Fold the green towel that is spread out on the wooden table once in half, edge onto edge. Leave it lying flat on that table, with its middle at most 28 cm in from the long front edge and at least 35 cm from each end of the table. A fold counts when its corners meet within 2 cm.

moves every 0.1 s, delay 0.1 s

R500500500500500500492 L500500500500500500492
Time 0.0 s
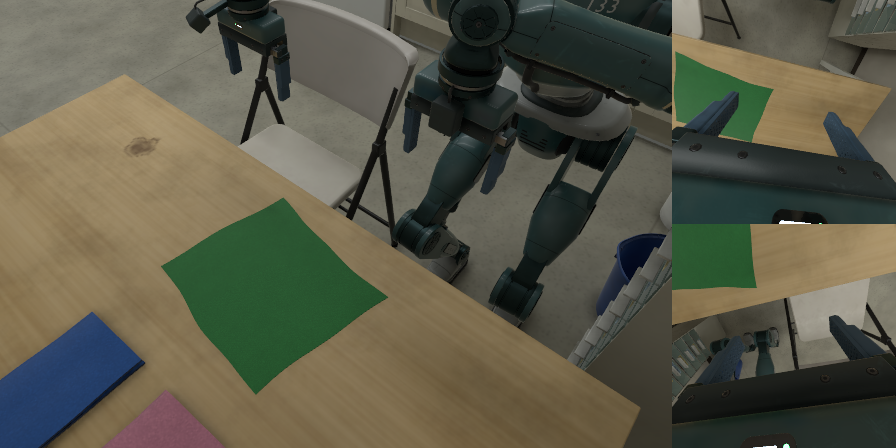C550 R465629433500600500424500565110e480587505 L536617368500600501576500435110e607579351

R505508492497506499500 L490510501499493503500
R513520481493516498485 L474525503498483507486
R516528475490523497500 L466534502497477510500
R514529474489524497492 L466535500497475512492
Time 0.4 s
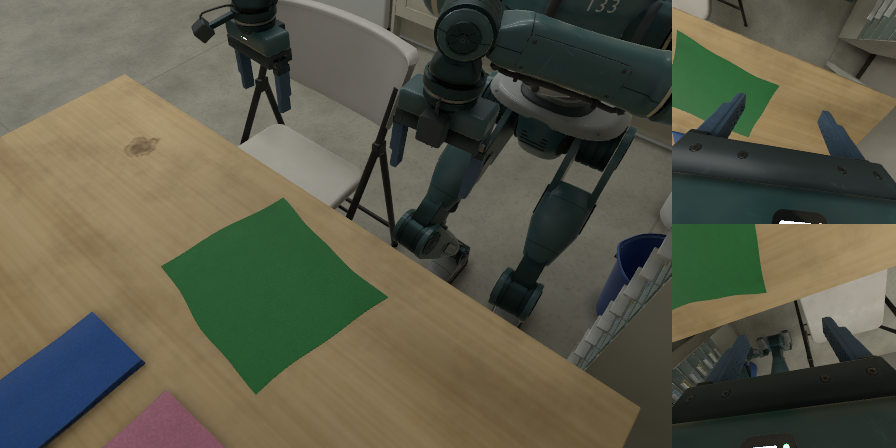C550 R469635427502600494435506576094e479588505 L529624368494600498586504449093e604581352

R512527474489524497500 L470534498497474512500
R509527475488524496491 L471534496497474512491
R506527476488524496500 L474533493496475512500
R502525477489524497492e499506500 L477532490496475511492
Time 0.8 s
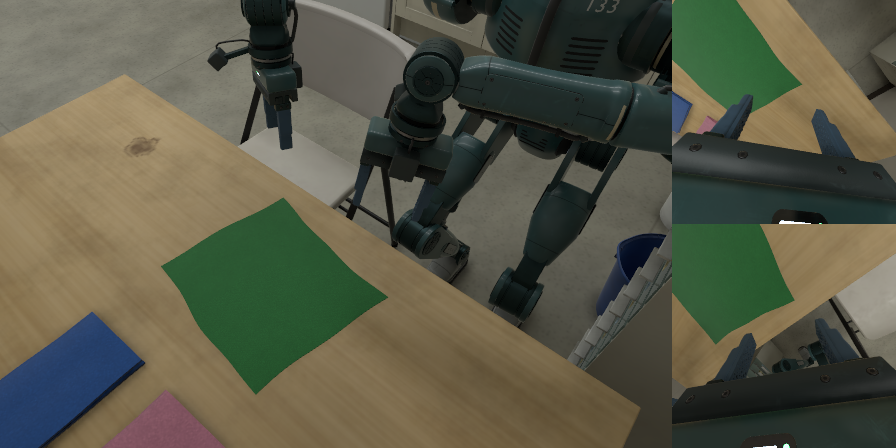C550 R474647416501597476467523592076e479593504 L516639367480597487597518485076e599588353

R499524478489524497500 L481531487497475511500
R496523481488524497492 L485530485497475512492
R494523483488524497500 L488530485497474512500
R492522484489524497492 L490529485497474511492
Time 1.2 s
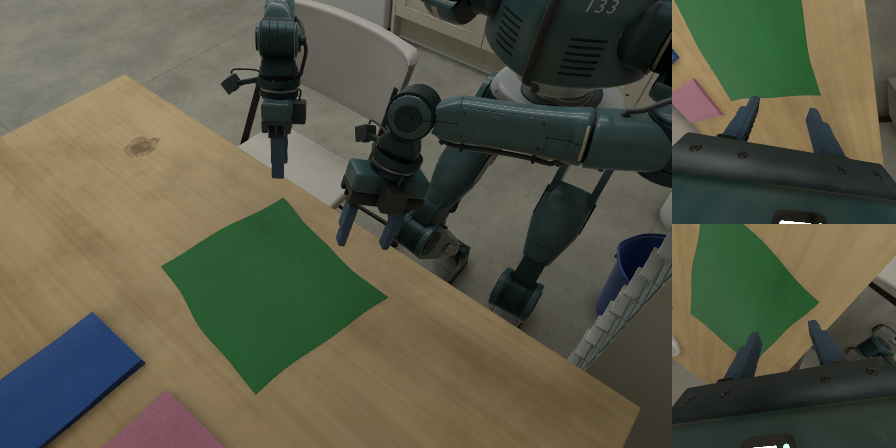C550 R473657407494592461503539592061e478596503 L508653361472592472592534521061e595594354

R490522485489524497500 L492529484496475511500
R487523488489524497492 L495529483496475511492
R485522491489524497500 L500528483497475511500
R483521492489524497500 L504528482497475511500
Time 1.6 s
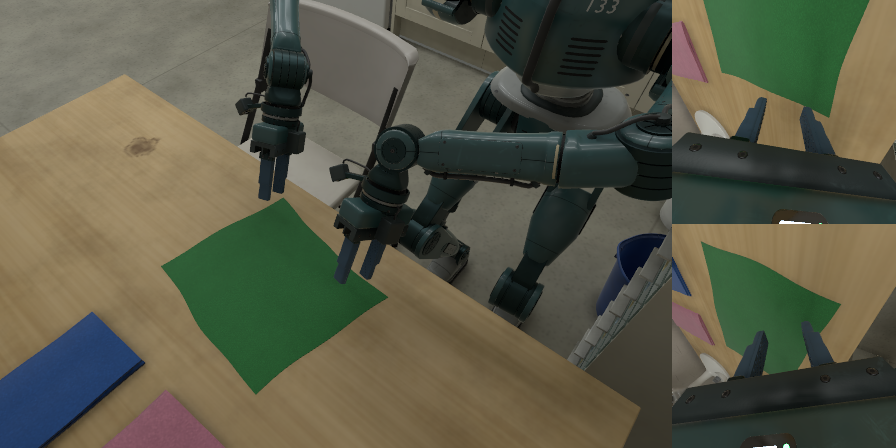C550 R468667401483585451537552577044e477601501 L506666353472585456571549550044e591601357

R487515495491518498500 L505520486497481509500
R494507498496508499500 L502509494
R499500500499502500500
hold
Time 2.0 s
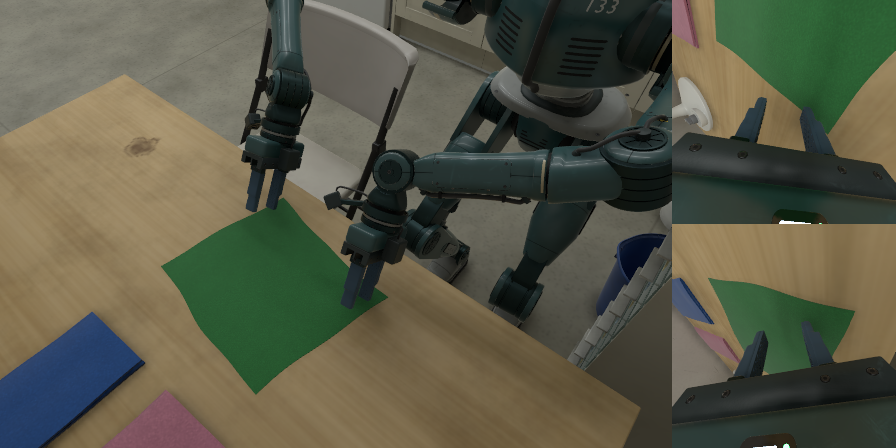C550 R464673399474581447553557562044e477605500 L507673349474581447553558562044e590607358

hold
R500503501 L501502499500499500500
R501506501499499499500 L502505498500499499500
R501508502e500499501 L503508497499499498500
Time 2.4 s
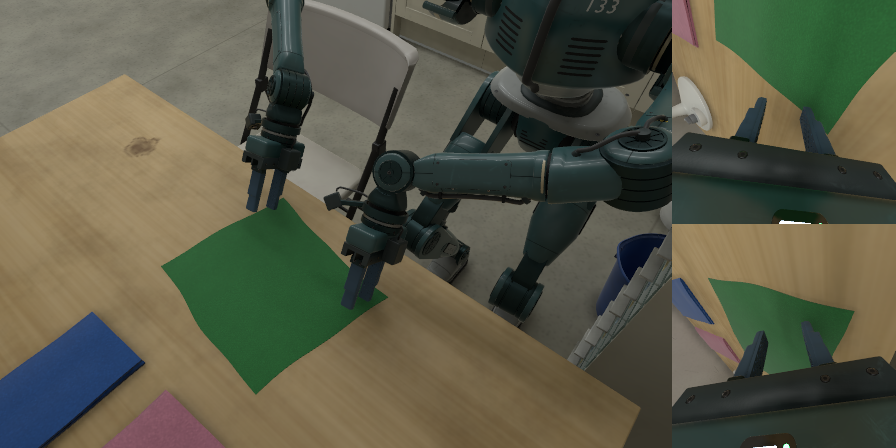C550 R464673399474581447553557562044e477606500 L507673348474581447553558562044e590607358

R501509502499499499500 L503509497
R501508501499499499500 L503509498499499499500
R501509502499499498500 L503509497499499499500
R500507502 L503508498499499499500
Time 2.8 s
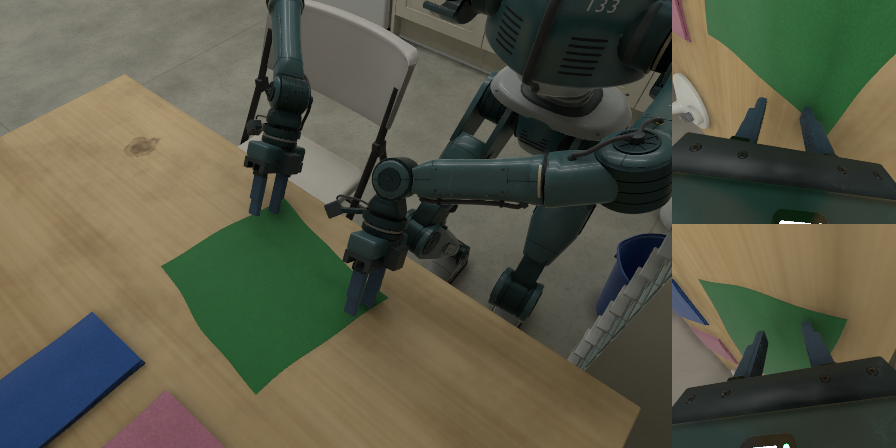C550 R465677400477580445553558562044e477606500 L508676347476581446553558562044e590609358

hold
hold
R501505506502501501500 L506507505501501499500
R502504511 L509505513502502501500
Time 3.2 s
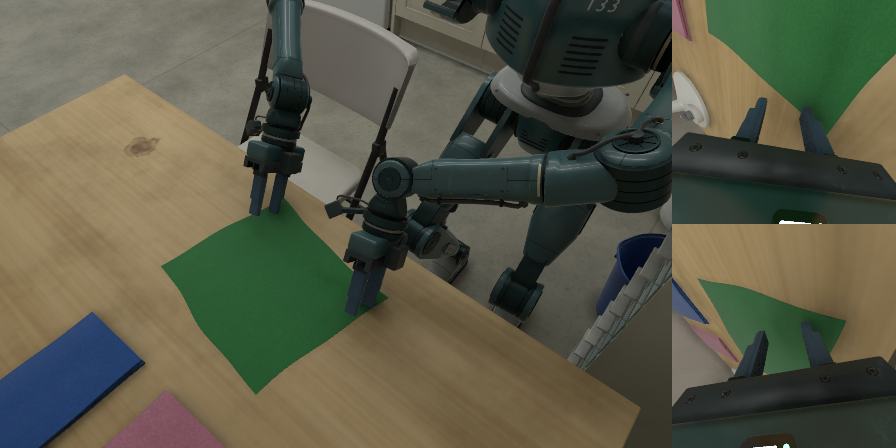C550 R465677401477580445553558562044e477606501 L509676348476580446553558562043e590609358

R503504515503502502500 L511504520503503502500
R503504517504503502500 L511503522503503502500
R503504518504503502500 L511503523503504502500
R503503518503502502500 L511503525503504503500
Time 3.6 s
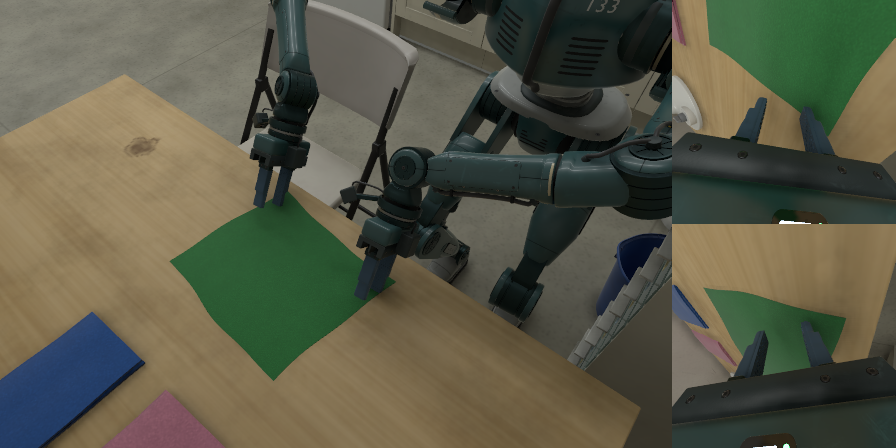C550 R466677406473581448553558562044e478607505 L513676356471581449553558562044e593608355

R503503519503503503500 L512503527504504503500
R504504520503503503500 L512503527504504503500e505498496
R504504521503503502500 L513503529504504503500
R504504521503503502500 L513503529504503503500
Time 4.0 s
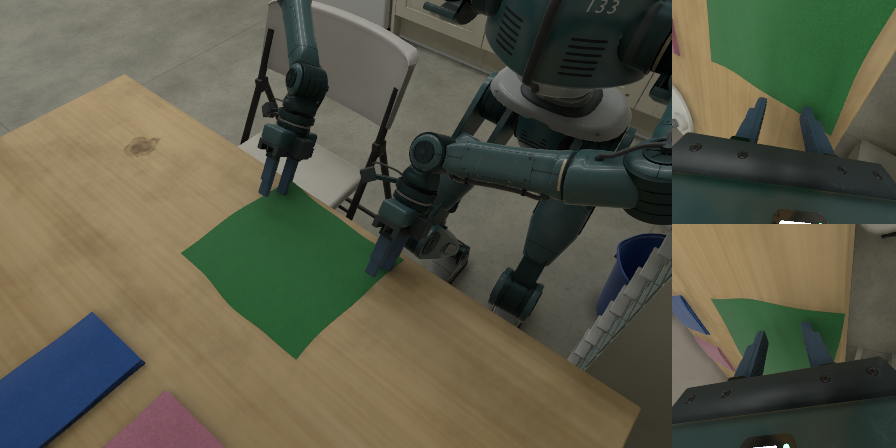C550 R468677415467581452553558562044e480607512 L518676369462582456553558562044e596607353

R503504513 L508503518
L503503507501501500500
R500504502
hold
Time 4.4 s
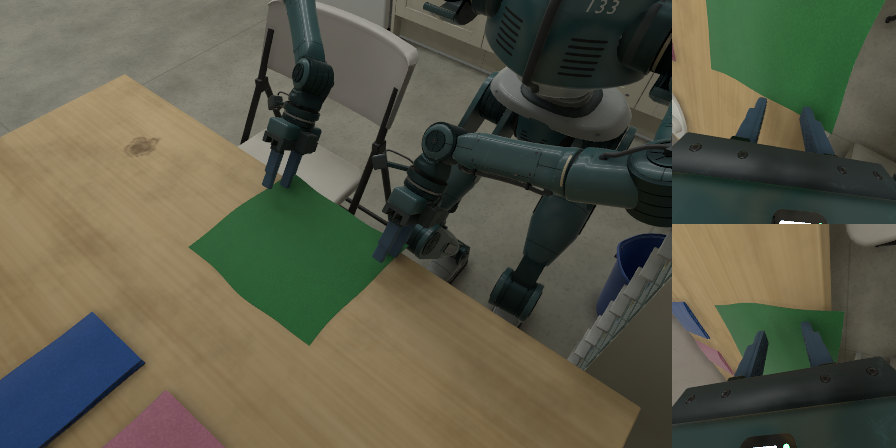C550 R469677418465581453553558562044e480607514 L520676373460582458553558562044e597608352

R500502502 L500502501
R501495504 L499495504
R503488507501500500500 L500488509
R510488513 L507488515
R517495520e507496518 L515494519
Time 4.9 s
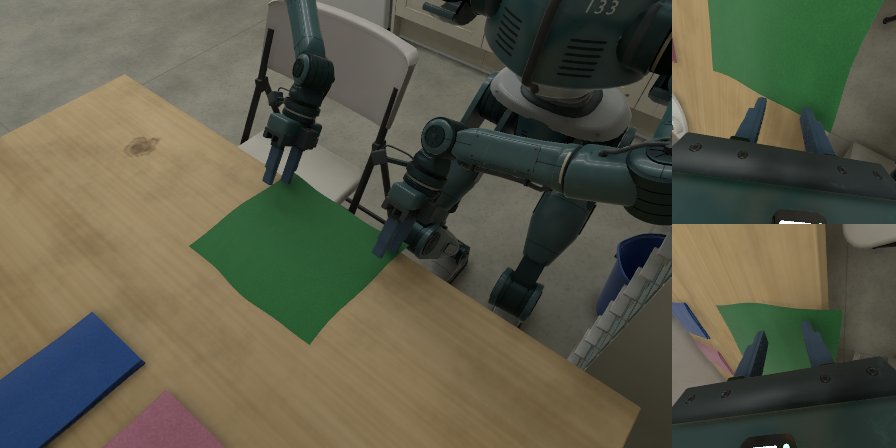C550 R470674420465582454553558562044e482606518 L520673376460582459553557562044e596606353

R519502523 L518501520
R517507520 L517507519
R510514511 L510514511
R503518503 L503518503
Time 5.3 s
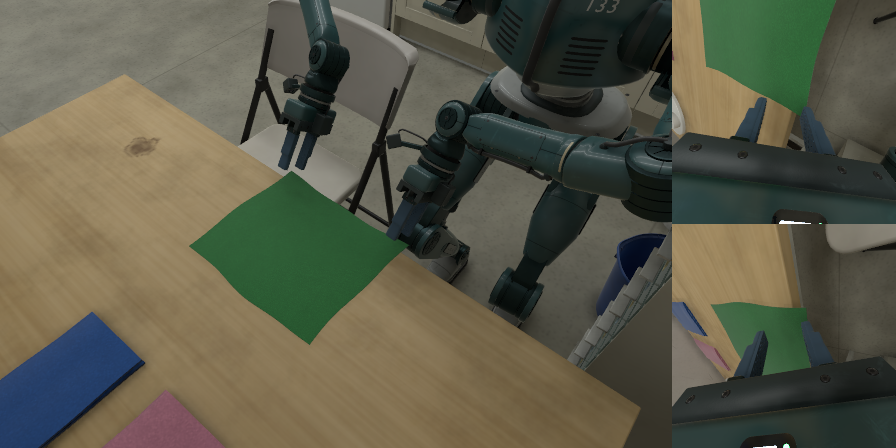C550 R477675429465582454553558562044e484606524 L527674384460582459553557562044e596607353

R498517497 L498516498
R495511494 L495510495
R494505494 L495505495
R496500495500500500460 L496501495500500500460
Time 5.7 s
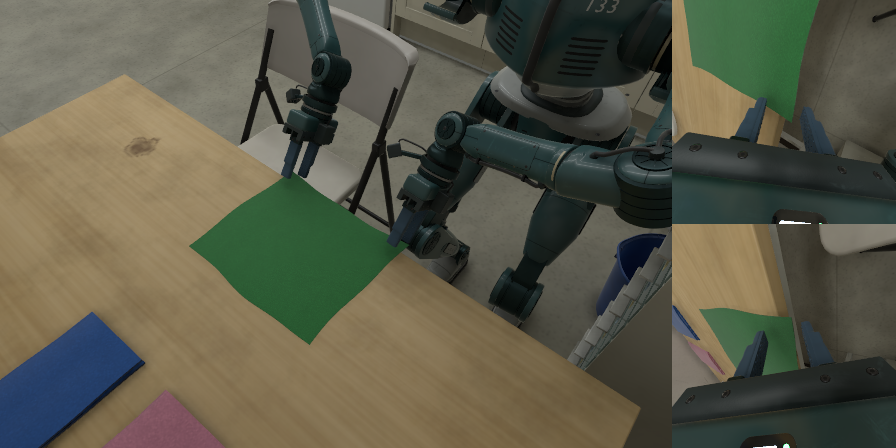C550 R477681428465582454553557562044e483608522 L526680384460582459553557562044e595610354

R497495497500500500460 L497495497500500500460
R498491498500500500460 L498491498500500500461
R498489498 L499490498
R498490497 L498491498
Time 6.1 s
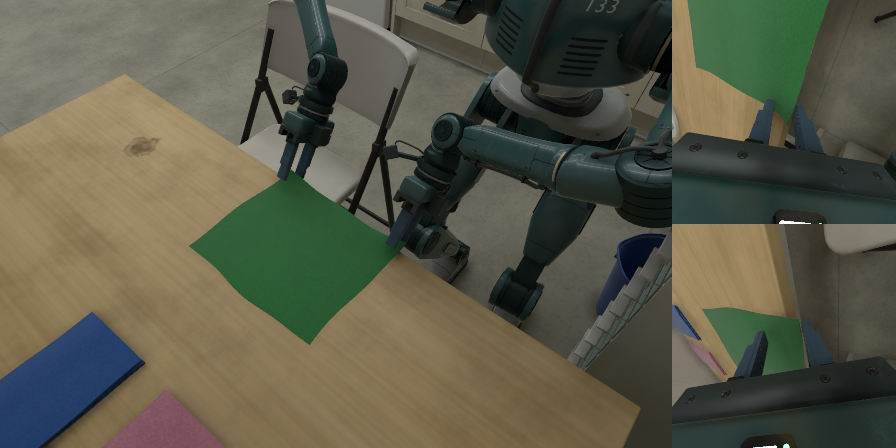C550 R475679426466582454553557562044e483607521 L525678382460582459553557562017e595609354

R499494498 L498493498
R499497499500500500464
hold
hold
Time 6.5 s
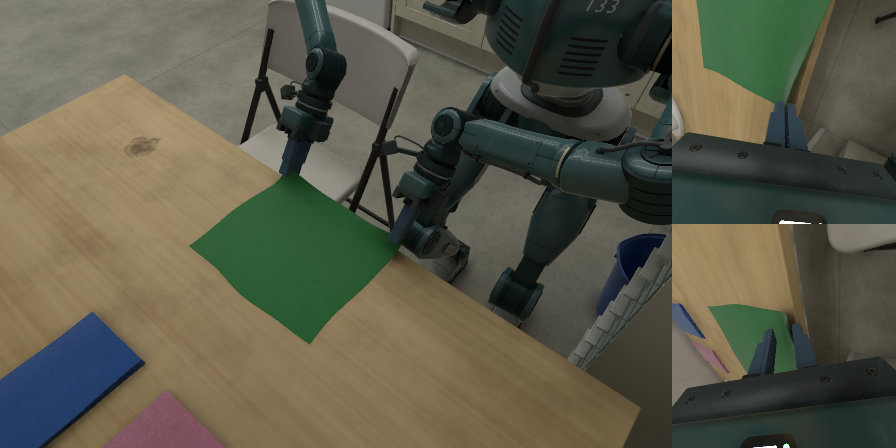C550 R475676426466582454553557562013e483607521 L524676381460582459553557562002e596608353

hold
hold
hold
hold
R503486503504500497500 L503486503504500497500
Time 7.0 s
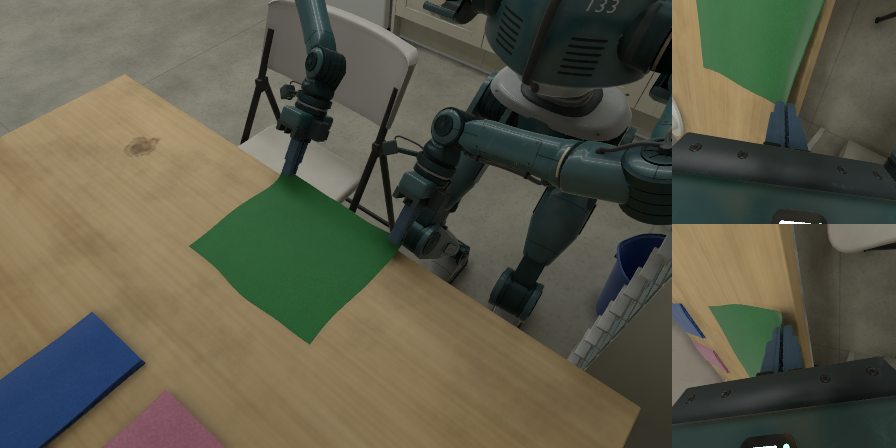C550 R475676426466582454553557562002e483607521 L524676381460582459553557562002e596608353

R506472506509500493500 L505472507508500493500
R508465508510500492500 L507465508509500492500
R508465509509500492500 L507465508508500492500
R508468509508500493500 L507467508507500493500
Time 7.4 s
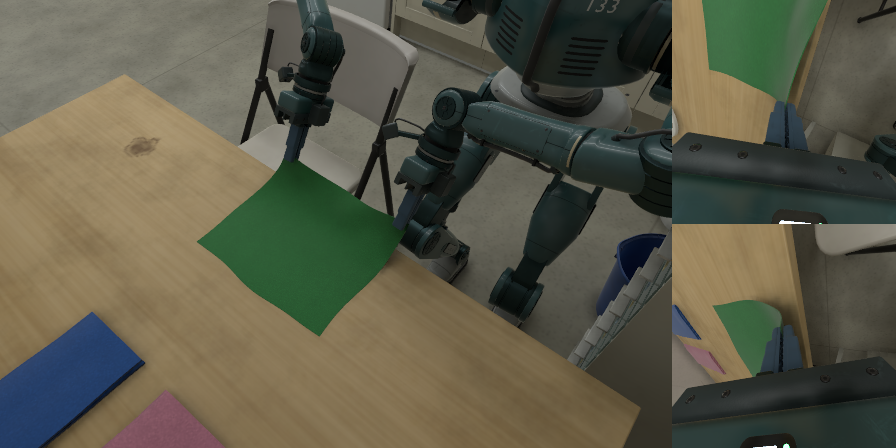C550 R477666428472588462557547567002e483604522 L526666384467588467557547567002e597602352

R506472506507500493500 L505472506507500493500
R497483496508500493500e494487483 L497484496508500493500
R487494485510500492500e488488468 L486495484509500492500
R478500474510500491500e487490457 L477501474510500491500
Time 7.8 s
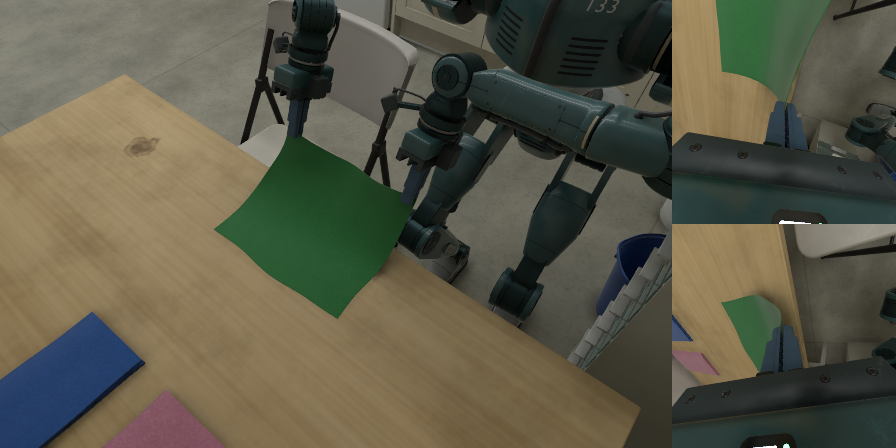C550 R477655429483595475562530573002e481598515 L527654385478595479562530572002e598597352

R474503469509500492500 L473502470509500492500
R474508470508500494500 L474509470508500493500
R478515473507500494500 L477515473507500494500
R480520477505500496500 L480520477504500496500
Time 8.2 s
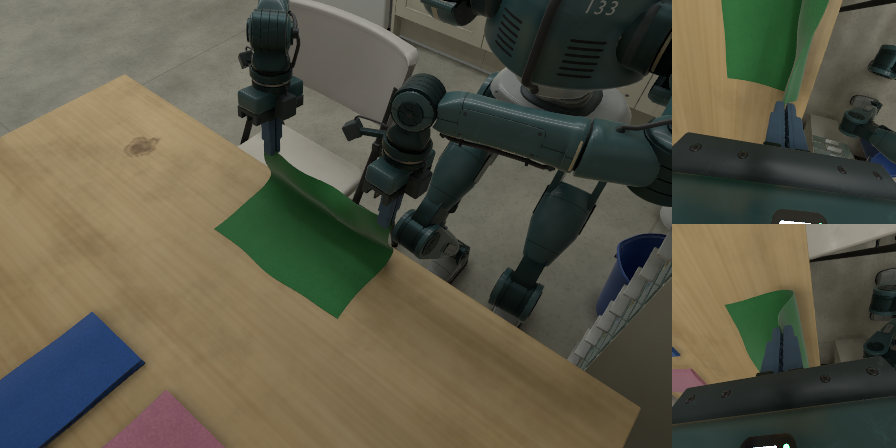C550 R467657416495599488564512576002e477597495 L516657372490599493565512575002e592602356

R482521480503500498500 L482521480502500498500
R485522484 L485521483
R487521486 L488521486500500500500
R492513492500500500500 L492513491
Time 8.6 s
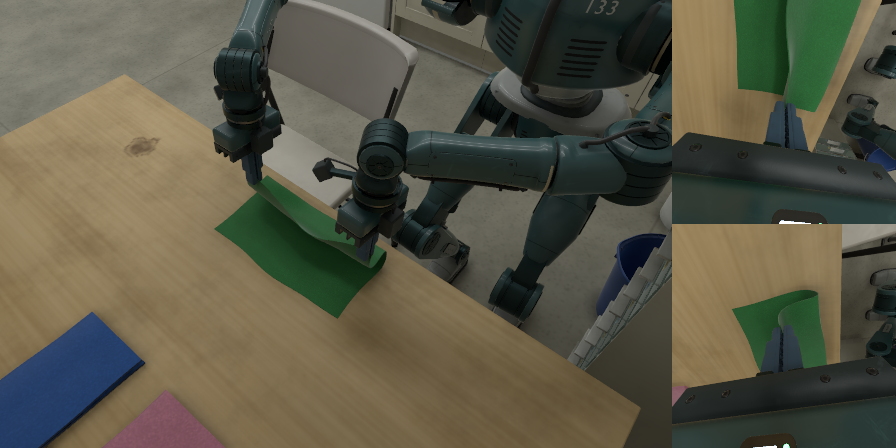C550 R460667408498600493565507576002e477600483 L509666364493600497565507576002e587608361

hold
hold
hold
hold
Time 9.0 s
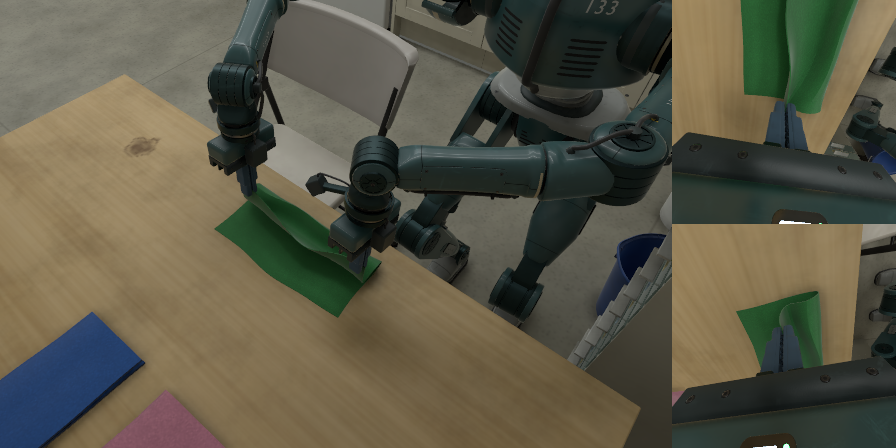C550 R458669406498600492565507576002e477601482 L508668362493600497565507576002e586608361

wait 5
R499501499 L500501500
R495504496499500500500 L496504497
R491508492499500501500 L492508494499500501500
R489510490499500502500 L490510493498500502500
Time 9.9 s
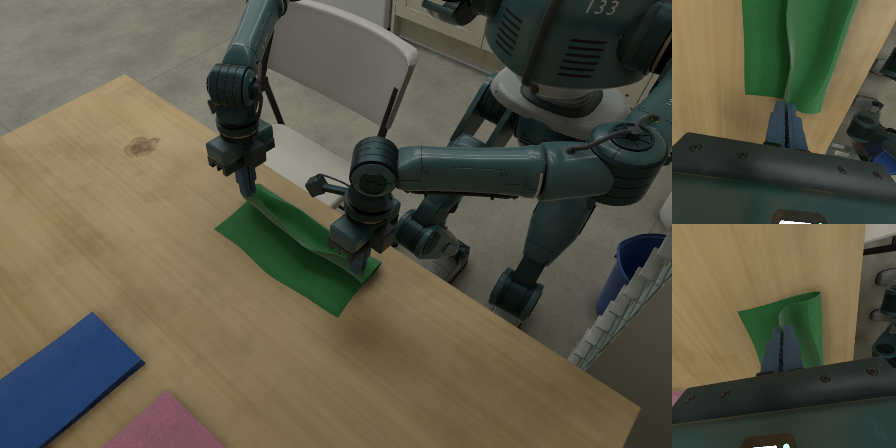C550 R457670405498600492565508576002e477602480 L507669361492600497565508576002e585609363

R489510490498500502500 L490510493
R488510490 L490510493498500501500
R489509491498500501512 L491509493498500502512
R494505494 L495506495
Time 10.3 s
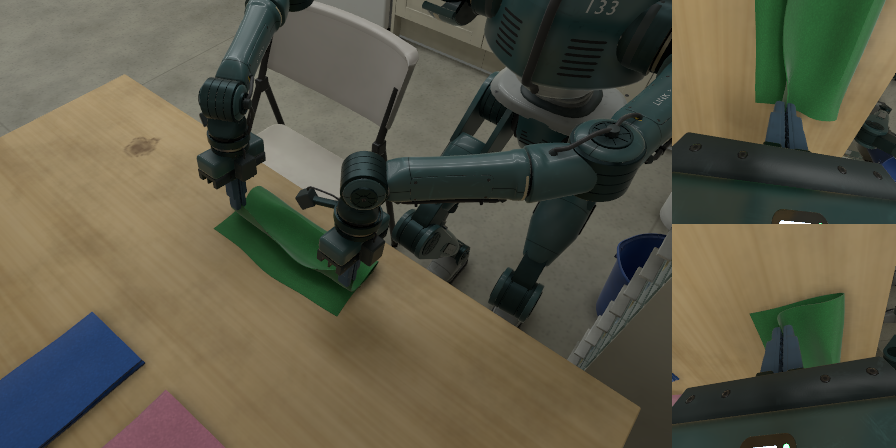C550 R452674401496599490565511576002e478605476 L502673358490599494565511575002e582611367

R498501499
R500500500500500501500
R499500500500500501503 L499500500499500500503
R496500496497500502500 L496500496497500502500
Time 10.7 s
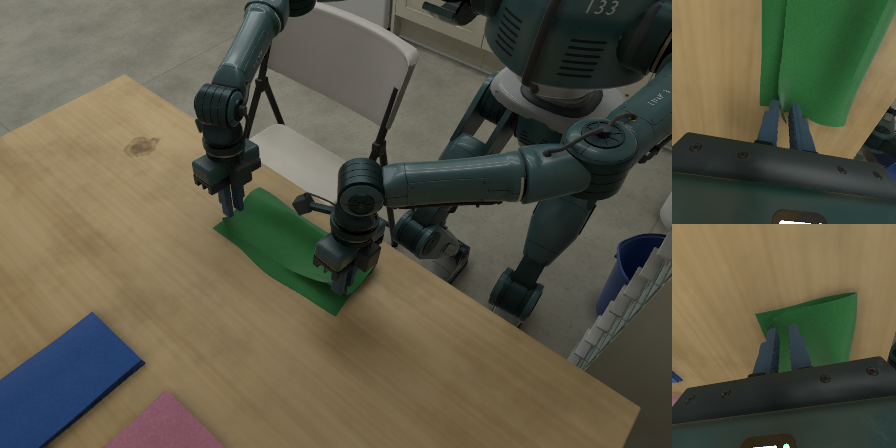C550 R451675400495599489564512576017e478605475 L501674357489599493565512575017e581612367

R493500492495500504503 L493499493496500504503
R491501490495500505500 L491500489495500505500
R490501489495500505500 L490502488495500505500
R491505490495500504500 L491505491496500504500
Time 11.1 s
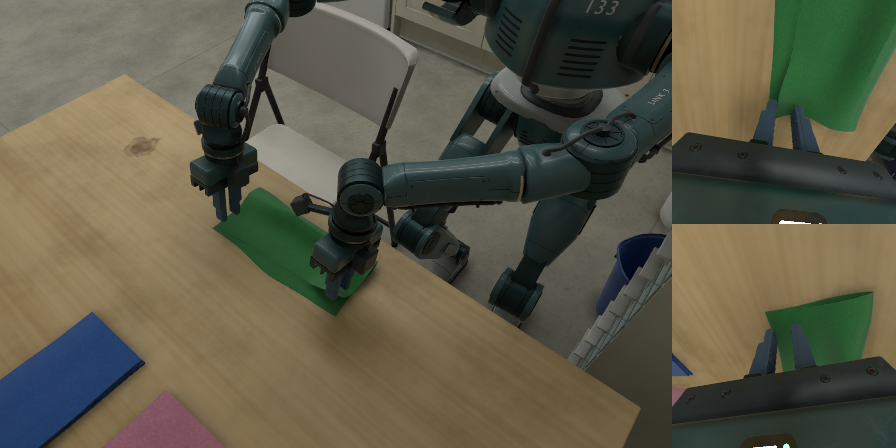C550 R448675397490598483563519575020e478605475 L499674354485598487564520574020e581612367

R494509493 L494508494497500503500
R497511496499500501500 L496511496498500501500
R499508497499500501500 L498509498
R502496501499500500500 L500495502500500501500
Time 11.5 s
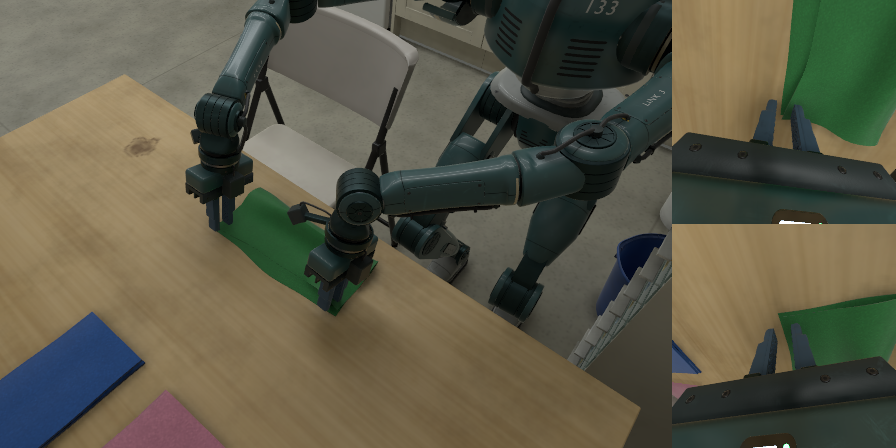C550 R445679393486597478563525574020e478608474 L496678351481597483563526573020e580614369

R508481503498500498500e497487510 L503481507501500502500
R522476507496499496500 L506477521503501504500
R535482511495498495500 L508482535505502506500
R543493514495497494500 L510492541506503506500
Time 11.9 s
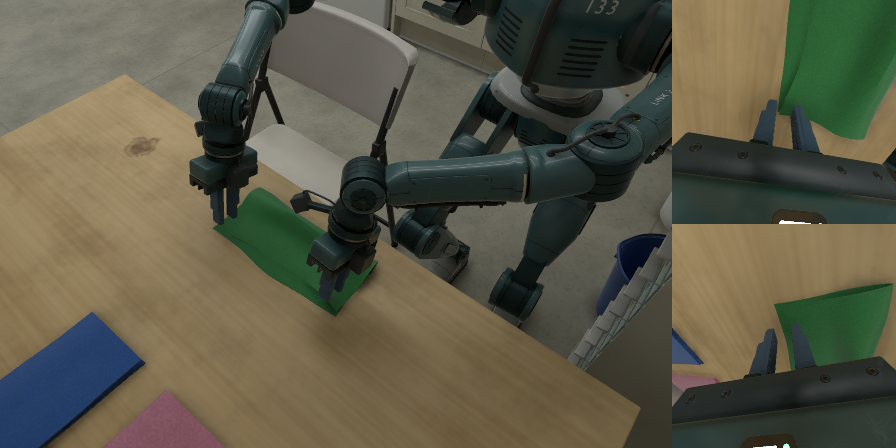C550 R452672396490596474563526573020e477603483 L497671357476596486563526573020e586610362

R543502514495497493500 L510502541506502506500
R529509510496498495500 L507510528505501504500
R512513504498499497500 L503514512503501502500
R504518501 L501518504502501501500
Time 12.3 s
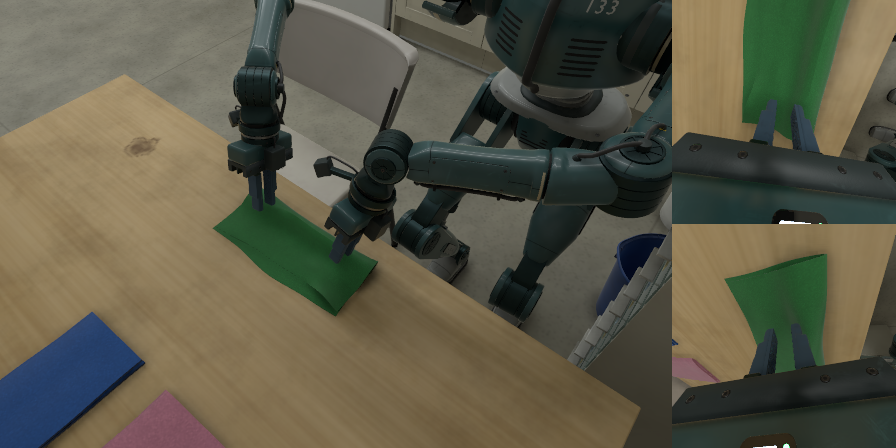C550 R466672400498595468562527574020e476604491 L501672371469595492562526574020e590611358

R502519500 L501519501
R501513501 L500512500
hold
hold
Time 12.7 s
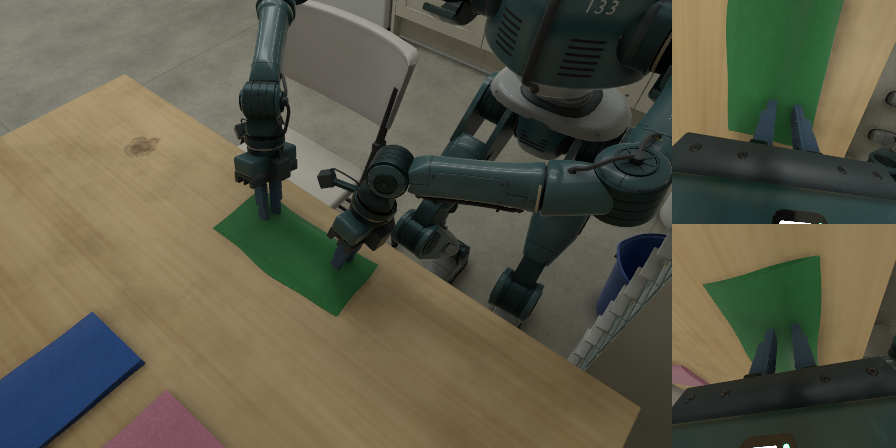C550 R467679401499595468562526574020e477607490 L501679372468595494563526573020e590615358

R500500500
R500498500500500500505 L500498500500500500505
R500486501 L501486500
R499473503499500500507 L503473500500500500511
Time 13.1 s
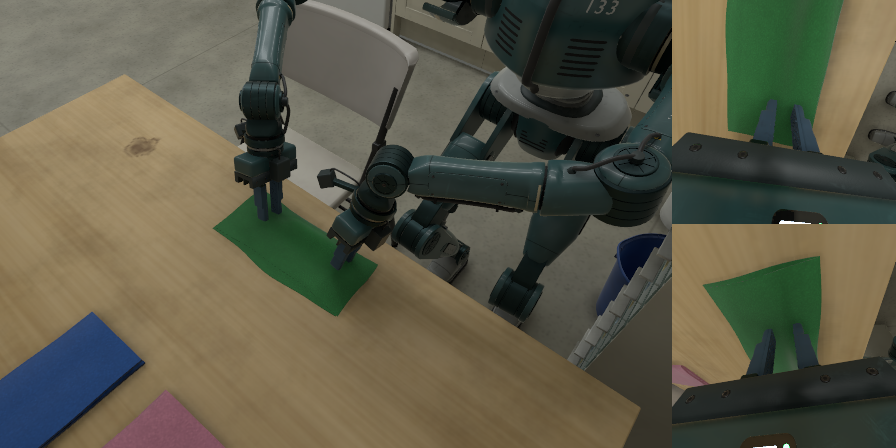C550 R467678401499595468562526574025e477607491 L501678372468595494563526573024e590615358

R498466506499501502500 L505466500498500501500
R496465509499501504506 L505464501495499501507
R492462512498501505500 L505463501494499501500
R488461517498501505507e503485521 L505462501494499501506
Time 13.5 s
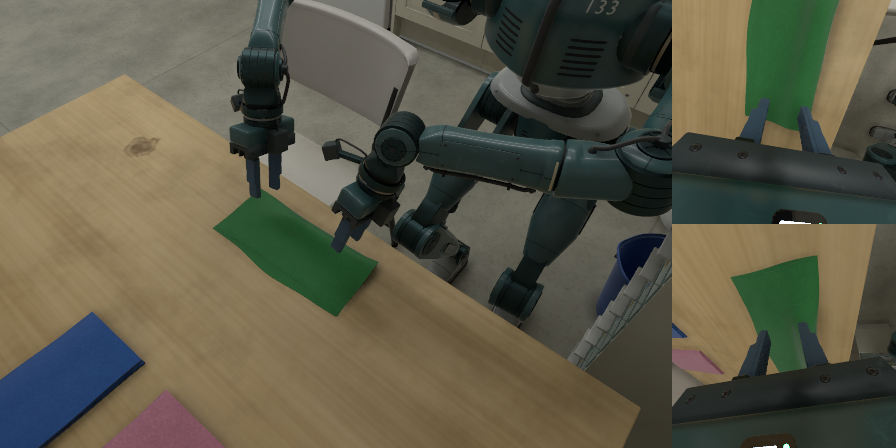C550 R465661405494594465562531572037e477601498 L503661373467594488562531572038e592604356

R485460521498501506500 L505460502494499501500
R484462521498501506500 L505462503494499501500
R489477514 L503477502
L501492500
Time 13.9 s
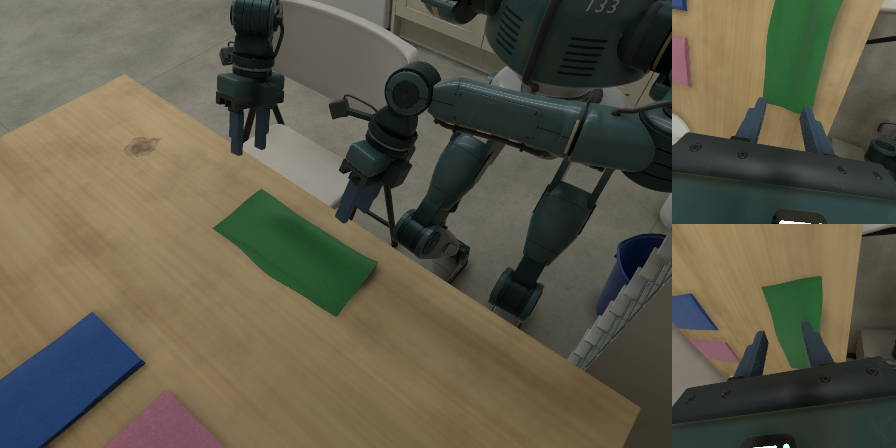C550 R459647412487592463560538570044e478597506 L505646374465592481560538570044e593596356

hold
hold
R500500500
hold
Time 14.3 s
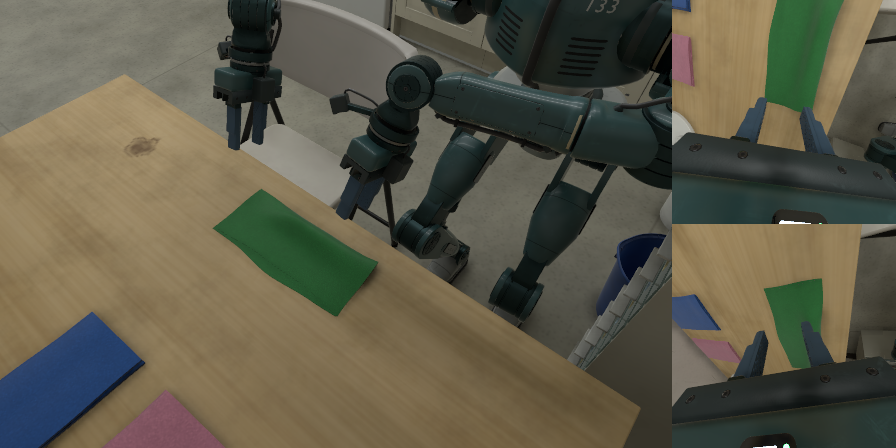C550 R459646413487592463560537570044e479597507 L505646373465592481560537571044e593595356

R500500500
hold
hold
hold
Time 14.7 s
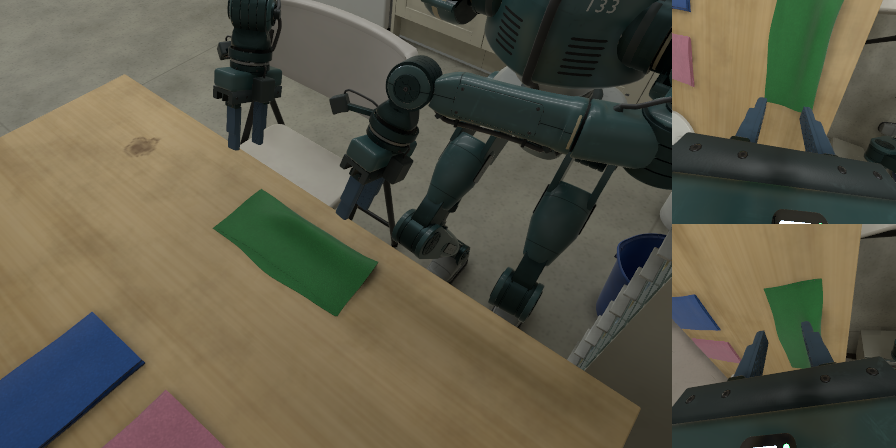C550 R459646413487592463560537571044e479597507 L505646373465592481560537571044e593595356

hold
hold
hold
hold
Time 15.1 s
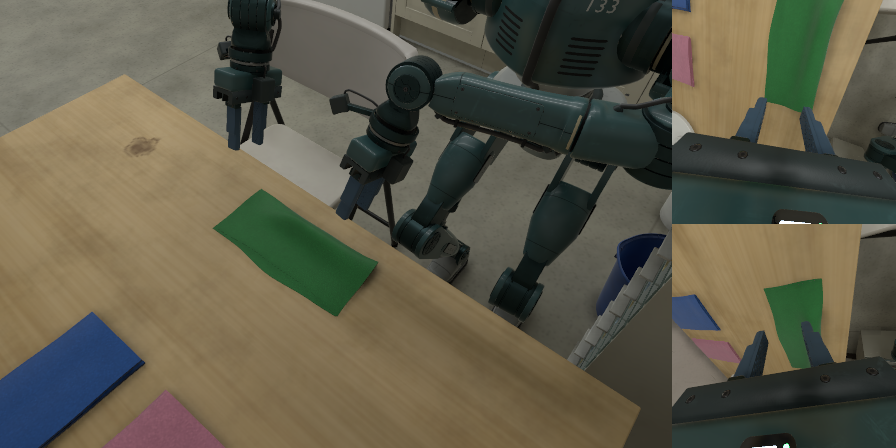C550 R459646413487592463560537571044e479597507 L505646373466592481560537571044e593595356

done
